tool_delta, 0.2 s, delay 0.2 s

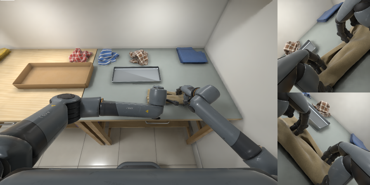R 263 612 392, 0 100 3, -19 -2 98, 62, tips 17 7 124, 27 87 125, 6 85 125, -13 40 67. L 117 610 387, 0 100 3, -19 3 -98, 41, tips 17 -22 123, 27 -80 125, 6 -77 124, -13 -40 62. Base. Head 0 54. Camera 630, 0 81 58, 100 0 0

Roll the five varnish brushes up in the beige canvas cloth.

R501494500500500500495t500499500i500493500m500493500r500500499 L500506502500500500494t500499500i500506500m500504500r500500498 B500500500
